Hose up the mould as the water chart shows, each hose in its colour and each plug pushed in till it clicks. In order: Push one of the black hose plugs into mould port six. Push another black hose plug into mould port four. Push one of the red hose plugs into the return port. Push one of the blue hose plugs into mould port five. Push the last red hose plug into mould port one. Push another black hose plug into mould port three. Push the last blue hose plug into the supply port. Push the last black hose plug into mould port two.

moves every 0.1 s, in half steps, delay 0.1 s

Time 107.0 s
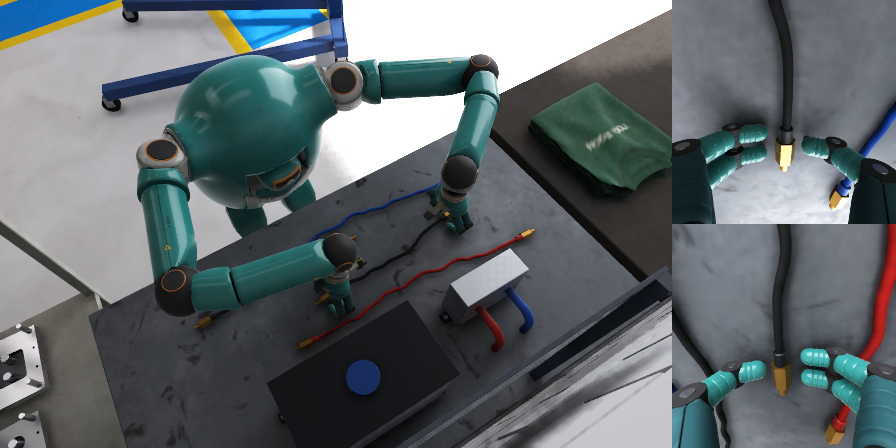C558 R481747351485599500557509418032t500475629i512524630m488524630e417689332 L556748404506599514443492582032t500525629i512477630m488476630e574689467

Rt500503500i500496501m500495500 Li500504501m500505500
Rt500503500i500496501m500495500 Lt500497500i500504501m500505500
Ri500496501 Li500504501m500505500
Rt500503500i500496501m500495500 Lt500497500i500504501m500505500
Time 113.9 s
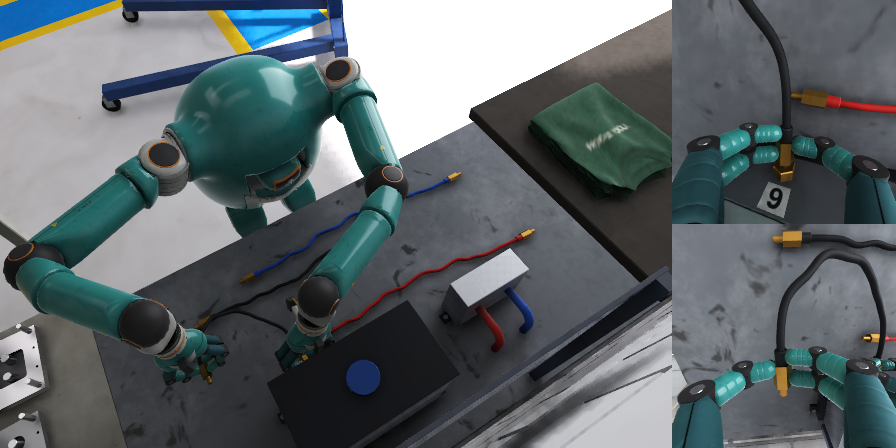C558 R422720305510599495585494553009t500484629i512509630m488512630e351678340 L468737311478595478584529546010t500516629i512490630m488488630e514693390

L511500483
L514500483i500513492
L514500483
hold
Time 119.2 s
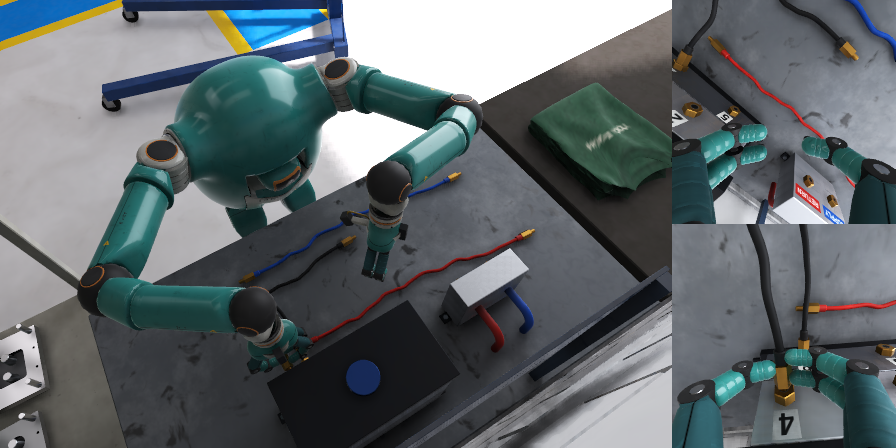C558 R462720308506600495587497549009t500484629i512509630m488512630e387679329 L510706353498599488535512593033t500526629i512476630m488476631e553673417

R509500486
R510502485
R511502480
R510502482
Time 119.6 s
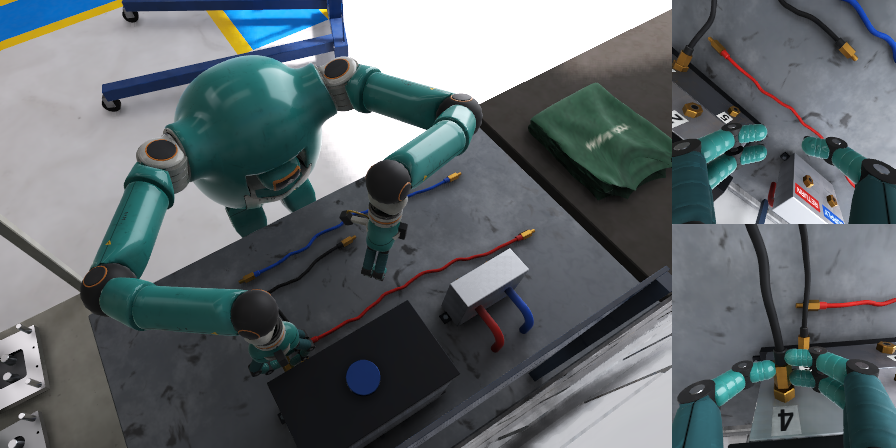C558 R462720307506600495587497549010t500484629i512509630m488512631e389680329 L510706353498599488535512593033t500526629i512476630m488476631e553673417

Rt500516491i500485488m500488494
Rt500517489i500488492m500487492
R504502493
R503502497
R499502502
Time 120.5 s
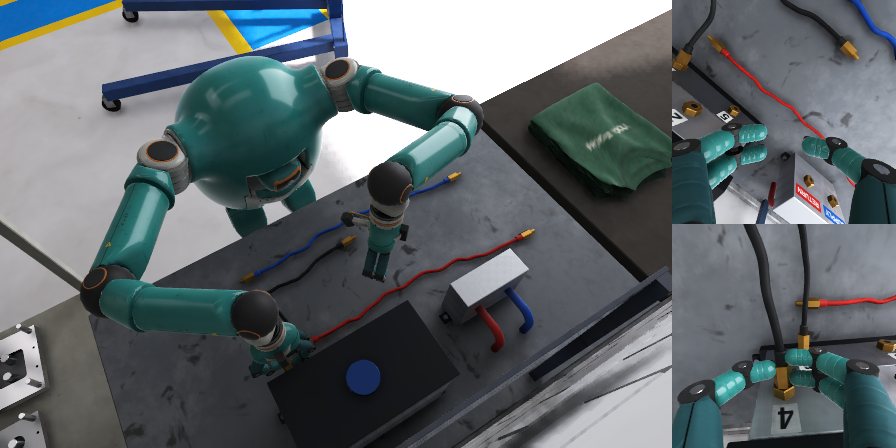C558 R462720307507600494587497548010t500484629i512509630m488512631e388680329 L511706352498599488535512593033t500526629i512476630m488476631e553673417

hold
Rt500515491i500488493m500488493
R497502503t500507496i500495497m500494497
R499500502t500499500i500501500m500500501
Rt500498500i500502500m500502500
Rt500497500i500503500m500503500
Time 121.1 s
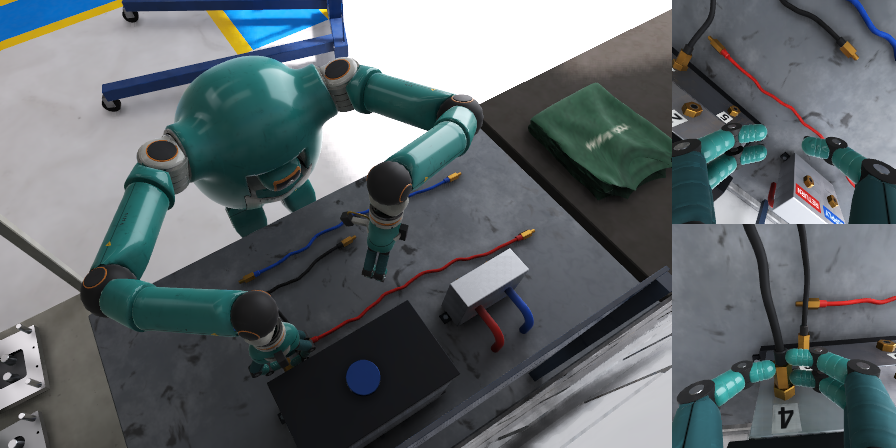C558 R462719307507600494587497549011t500483629i512510631m488513631e388680329 L510706353498599488535512593033t500526629i512476630m488476631e553673417

R496488507t500496500i500504500m500504500
R494468513t500491501i500512500m500510500
R491454521500506500500t500492500i500512500m500510500 L521504509500496500500
R486454527500516500500t500496500 L549510522501492498500
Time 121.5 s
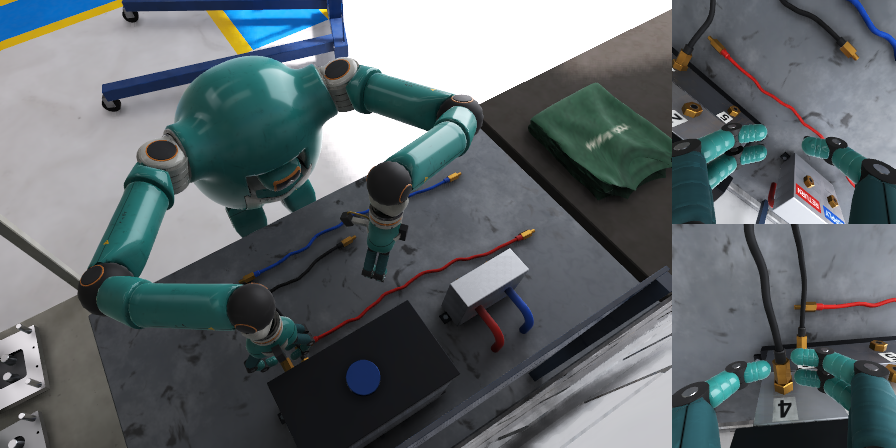C558 R461715309506600494588497548025t500476630i512517631m488519631e388678329 L511706353498599488535512593033t500526629i512476630m488476631e553673417

R485468534500526503500i500505500m500503500 L564512532504488498500
R483486540500532503500 L568512537506484499500
R480500543500534503500 L569510538504482498500
R479508545500536503500 L572508538505480497500
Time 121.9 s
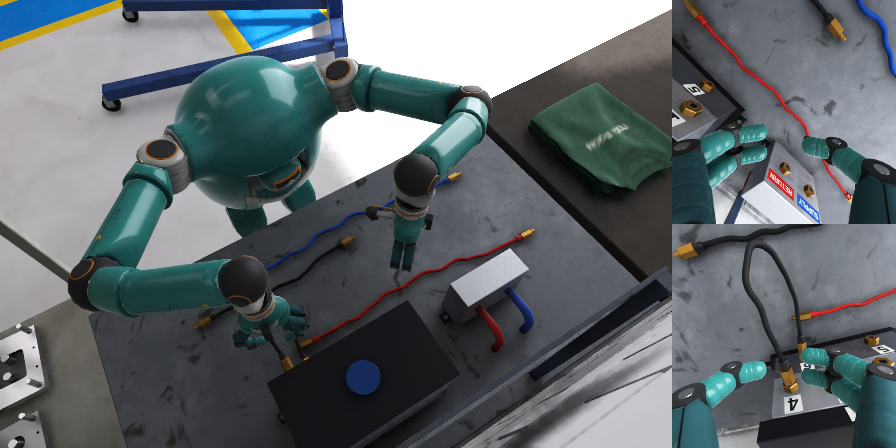C558 R458709317504600493596498529033t500474629i512524631m488524631e385675330 L525709360500600491525509596033t500526629i512476630m488476631e559675425

R480512546500536503500e481492505 L575506541505480497500e528496554
R479514548500536503500 L577508542507482498500
R478514549500536503500 L574508542506482499500
R478516549500536503500 L574512539504480498500
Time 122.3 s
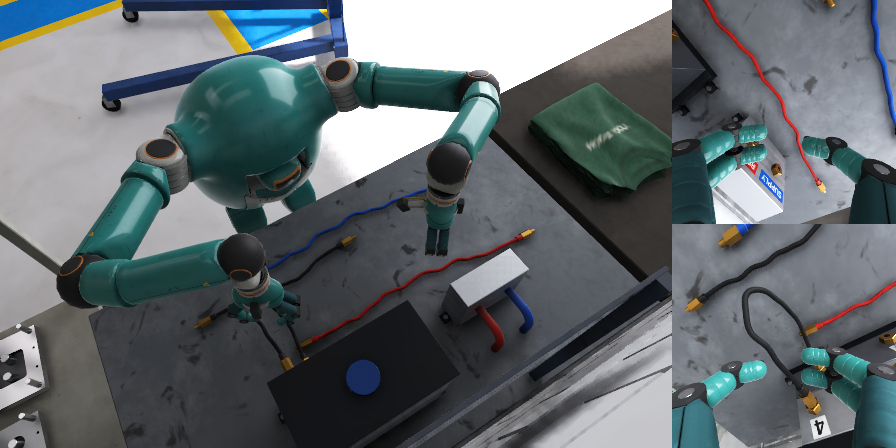C558 R453712327500600492600500502033t500474629i512524631m488524631e381673331 L542711369503600495511505599033t500526629i512476630m488476631e565675437

R481516549502536501500 L574512539505482497500
R482516547502536501500 L574514542505482497500
R480516546502536504500 L572514541505480497500
R479516548502536504500 L572512538505480497500
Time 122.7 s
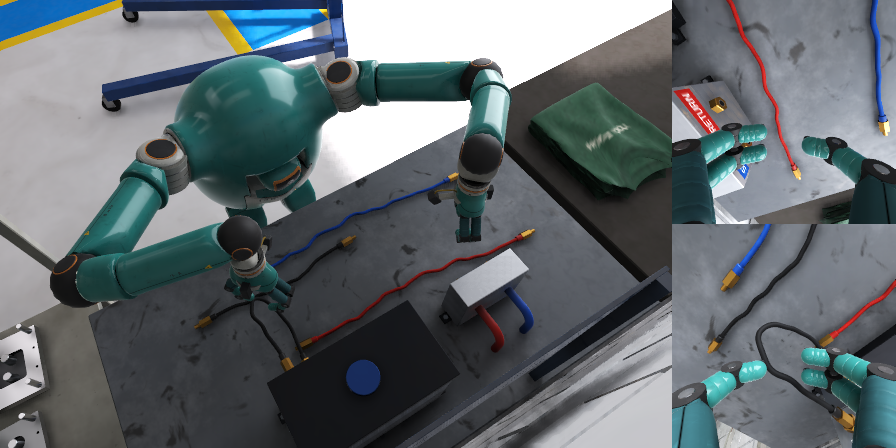C558 R448716338497600492597501475033t500474629i512524631m488524631e378673331 L558714379505600499496501600033t500526629i512476630m488476631e570676448

R479518548500536503500 L570514534505482497500e507498536
R479520545500536503500 L570516531504482498500e505496535
R477520544500536503500 L571520527504482498500
R478520546500536503500 L574524519507482498500
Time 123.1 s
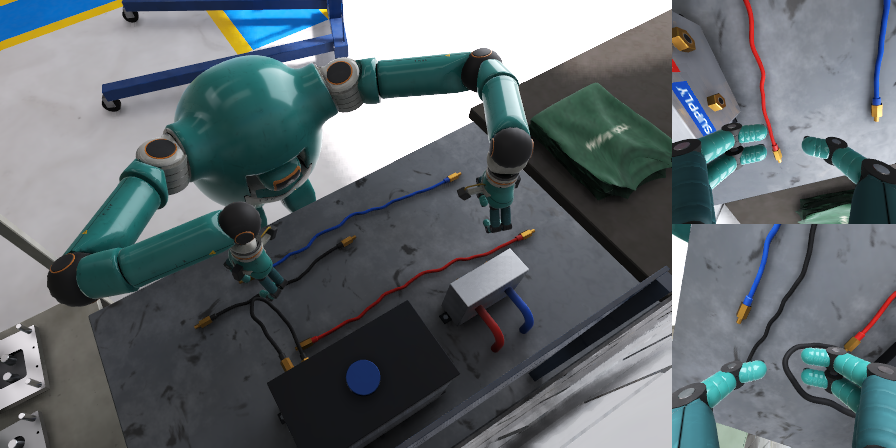C558 R443720348492599494586503449033t500474629i512524631m488524631e377673332 L574717386506600503482498598033t500526629i512476630m488476631e571676456

R476520545500536503500 L575528512505480497500
R477520544502536501500e492494504 L573530505505482497500
R477524541502536501500e492494504 L570534500505482497500
R477528538500536503500 L565536496505482497500
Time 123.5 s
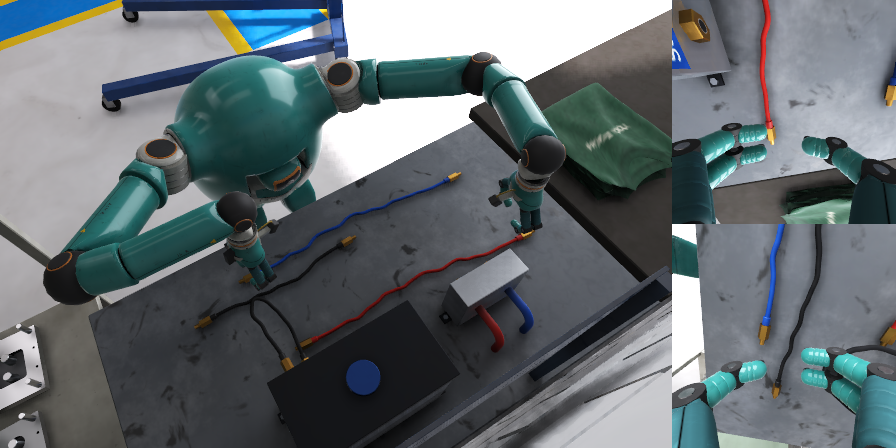C558 R438724358489599496569504428033t500474629i512524631m488524631e376672332 L590723389507599509468494595033t500526629i512476630m488476631e572679456

R480534530500532503500 L555538493504482495500
R486536520500530503500 L541542494504484495500
R493536512502522501500 L525540495503488497500
R496538507500512500500 L511538496
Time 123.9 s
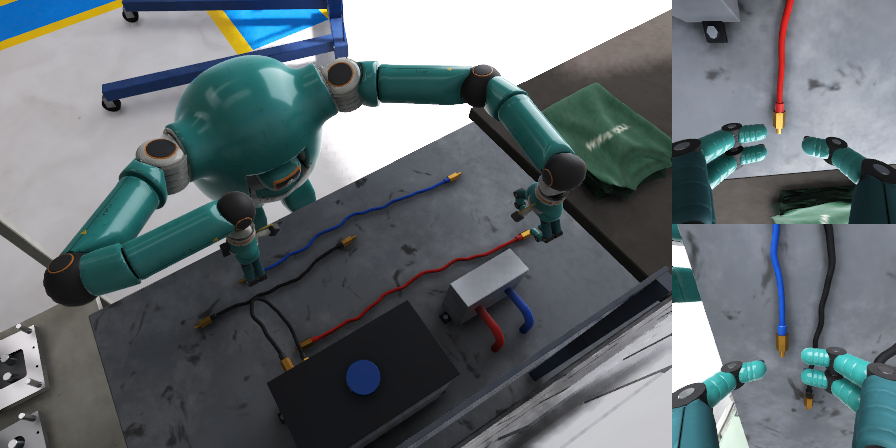C558 R434732364487599499550506413033t500474629i512524631m488524631e375673332 L601732388507599513456492589033t500526629i512476630m488476631e571682451

R497528503 L504528498500498500500
R502514501 L501514498
R503504500
hold
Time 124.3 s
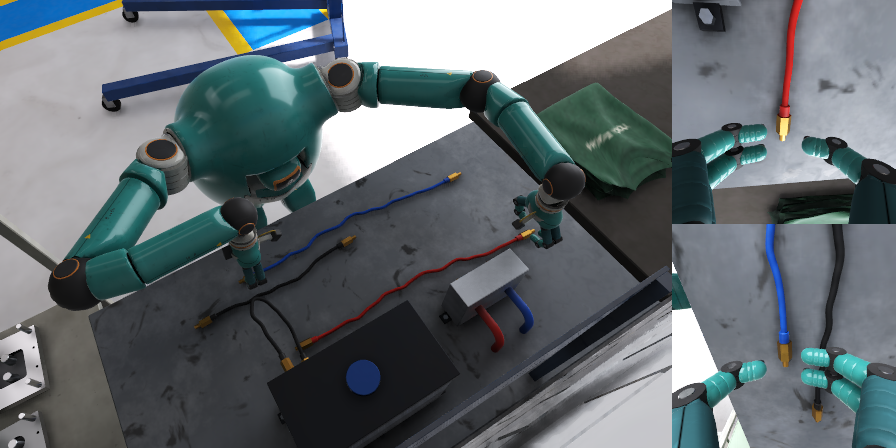C558 R434737365487599499547505412033t500474629i512524631m488524631e376676331 L602737388507599513454491589033t500526629i512476630m488476631e571685449

hold
R502524501 L493524502500502500500
R504546501 L489548501500506500500
R504548498 L492552501
R501538498 L497540500
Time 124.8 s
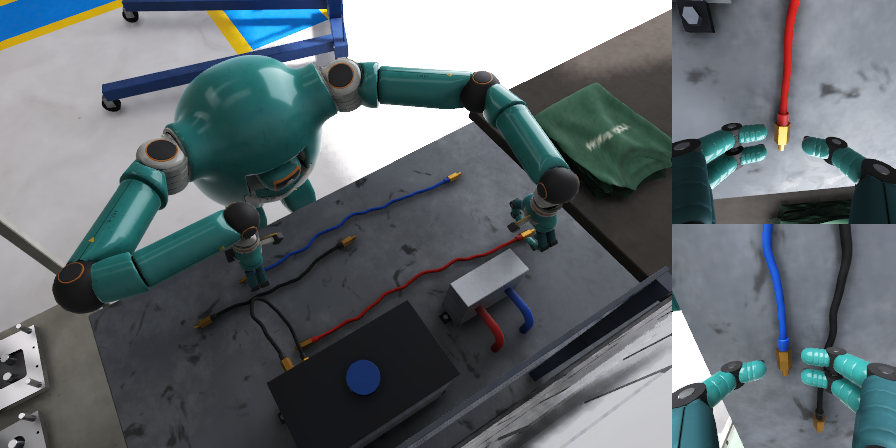C558 R435742365487599499547506412033t500474629i512524631m488524631e377679330 L601742388507599513456491590033t500526629i512476630m488476631e572687450

R498524499 L500524500
R498512499 L501512498
R500504500
Li500499501
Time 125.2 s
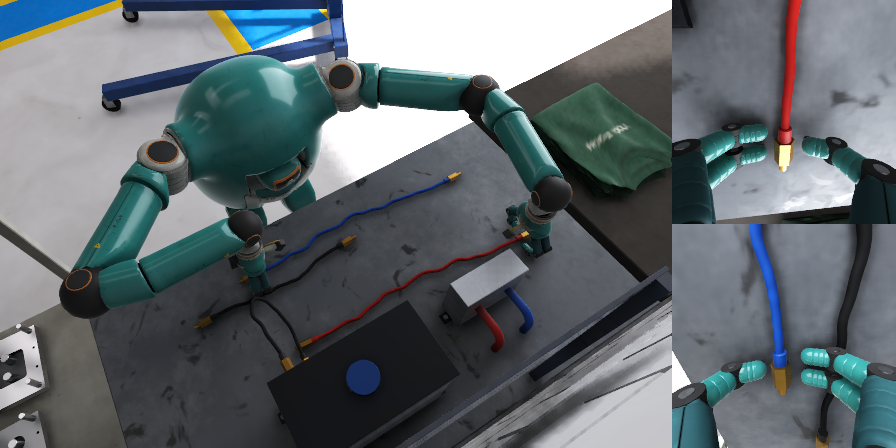C558 R435747365487599499547505412033t500474629i512524630m488524631e377683330 L601748388508599513457491590033t500526629i512477629m488476631e572689451

Li500498502
hold
Rt500506500i500497501m500495500 Lt500495500i500502502m500504500
Rt500507500i500496501 Li500504501m500505500
Ri500496501m500495500 Lt500495500m500505500
Ri500496501m500495500 Lt500497500i500504501m500505500
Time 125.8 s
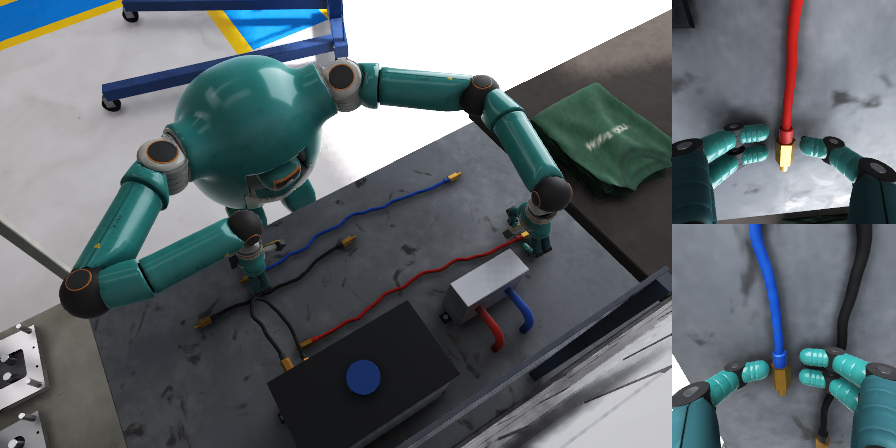C558 R435748365487599499547505412026t500478629i512522630m488521631e377683330 L601748387508599513457492590027t500523629i512478630m488478631e572689451

Ri500496501m500495500 Lt500498500i500504501m500505500
Rt500502500i500496501m500495500 Lt500498500i500504501m500505500
Rt500503500i500496501m500495500 Lt500497500i500504501m500505500
Rt500499500i500496501m500499500 Lt500496500i500504501m500505500
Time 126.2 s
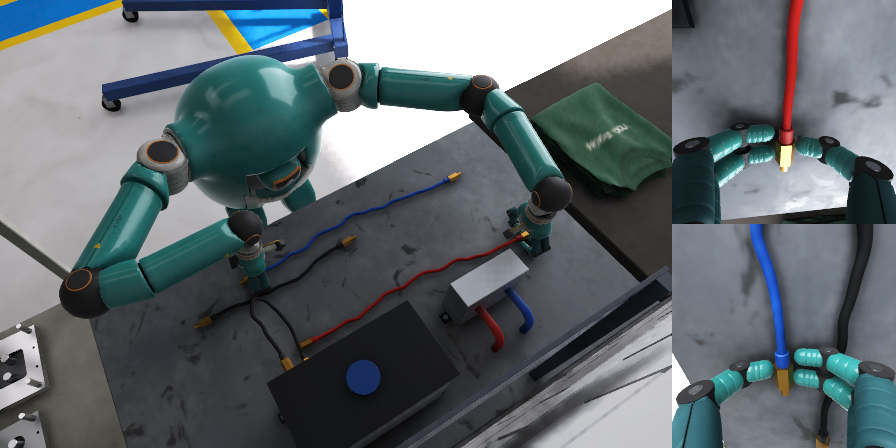C558 R435748365487599499547505412018t500481630i512517630m488516631e377683330 L601748387508599513457492590019t500520629i512483630m488484631e572690451

Ri500495500 Lt500501500i500504501m500501500
Ri500495500 Li500504501
Rt500499500i500495500m500500499 Li500505500m500500499
Ri500495500 Li500505500
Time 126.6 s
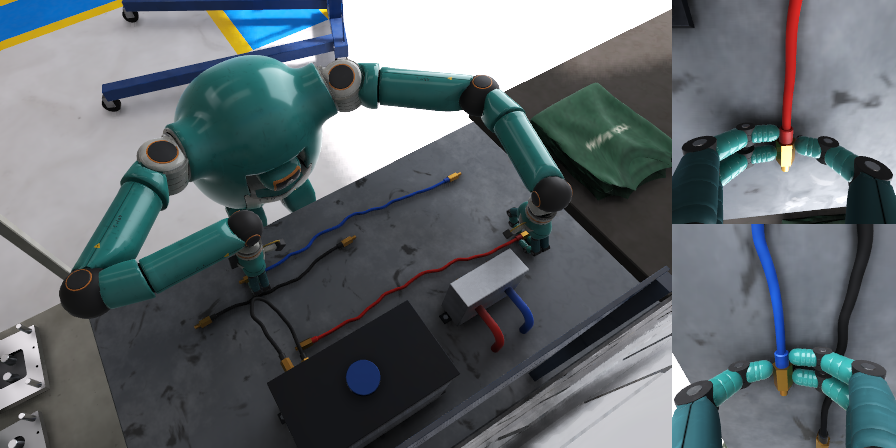C558 R435748365487599499547505412016t500480630i512512630m488515631e377683330 L601748387508599513457492590016t500519630i512488630m488486631e572689451

Rt500508497i500497498m500494497 Lt500495498i500501499m500503498
Rt500515492i500493495m500489494 Lt500488494i500505496m500508496
Rt500519489i500489493m500486493 Lt500482490i500510493m500513493
Ri500488493 Lt500483490i500512493m500514493
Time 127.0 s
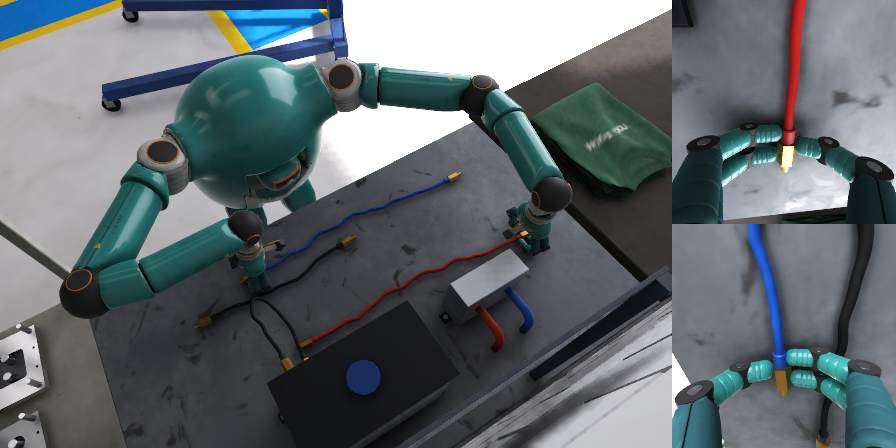C558 R435748365487599499547505412012t500482629i512510630m488513630e377683330 L601748388507599513457491590013t500518629i512490630m488487630e572690451

Rt500517490i500487492m500486493 Lt500483490i500513493m500514493
L500502500t500484491
hold
Lm500514493
R501498498
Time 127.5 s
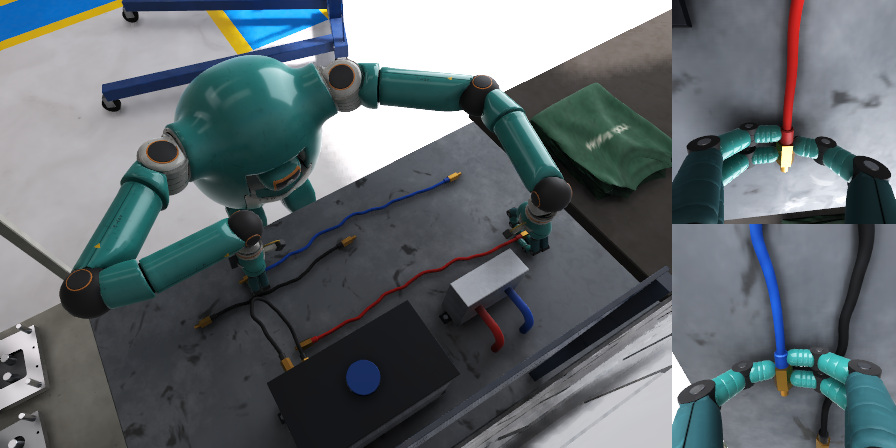C558 R435748365487599499547505412011t500484629i512510630m488513629e377683330 L601748388508599513457491590010t500516629i512490630m488488630e572690451

R501480498 L500500500
R504460498500496500500 L500496500
R511450496501486498500e503468505 L502486504e502498501
R521448494501474498500 L503476513e502484510
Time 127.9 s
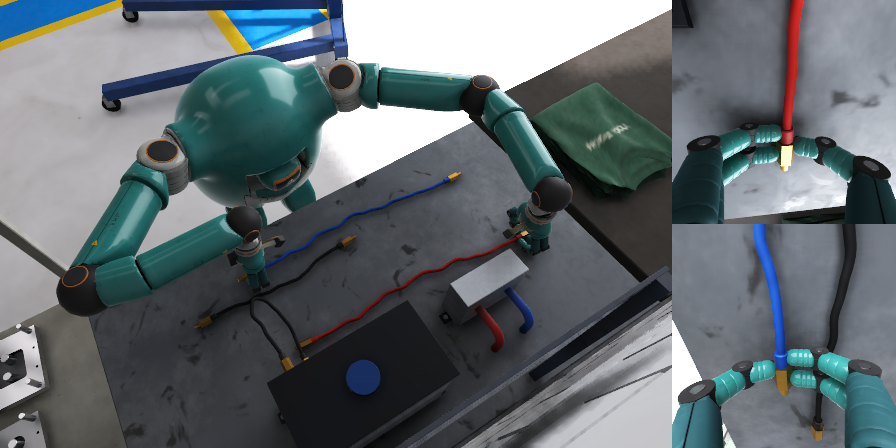C558 R435742364487599499550505413010t500484629i512510630m488513630e377680330 L601747388507599513457491590010t500516629i512490630m488488630e572689451

R530448491500468497500 L506474531e504474529
R537450489500466497500 L512474549498498499500
R543454489501464498500 L513476560500496500500
R547460487500464500500 L515476564500492500500
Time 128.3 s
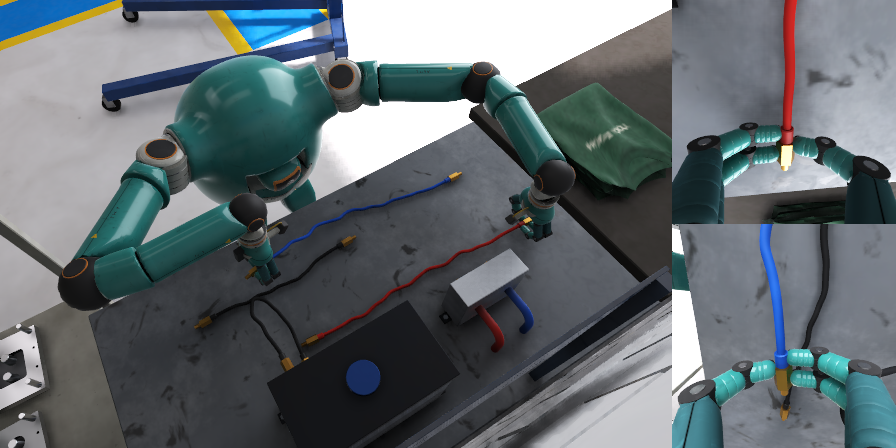C558 R442731362490599496569504428010t500484629i512510630m488513630e381675331 L602742395508599513456492589010t500516629i512490630m488488630e573685457

R547466484498464499500 L515484567500488500500
R546472481500464497500 L514494568502484501500
R546478481500464497500 L514498568502480501500
R548484482500464497500 L514498568500476500500
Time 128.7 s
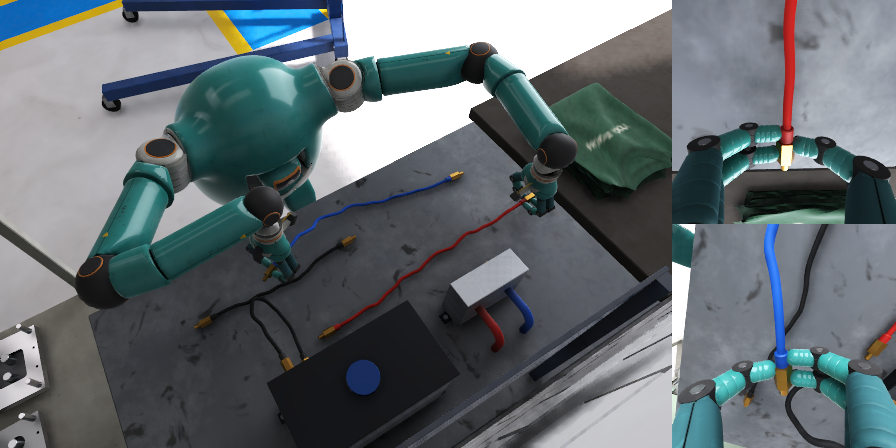C558 R453724358492599494586504450010t500484629i512510630m488513630e389673330 L605739410507599514447492585010t500516629i512490630m488488630e573682470

R546490481500464497500 L514500568500474500500
R545496483500466497500 L517504568500472500500
R545500483500466497500 L515504567502472501500
R546504481500464497500 L514500568500474503500
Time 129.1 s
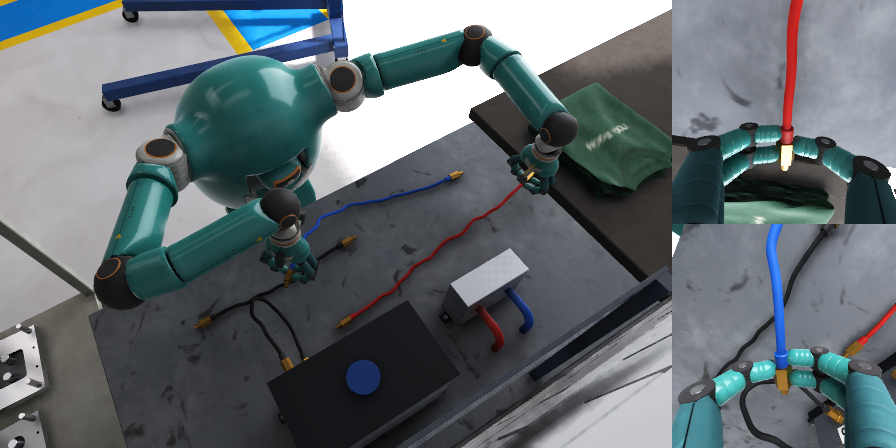C558 R463722354496600492597502474010t500484629i512510630m488513630e397674330 L609739426504599515431492572010t500516629i512490630m488488630e571679481

R548508480500464497500 L513498570499480502500
R549512481500464497500e527508502 L513498573500484500500
R548518482500466497500 L513500570500486500500
R549524481500466497500 L513500570500488500500
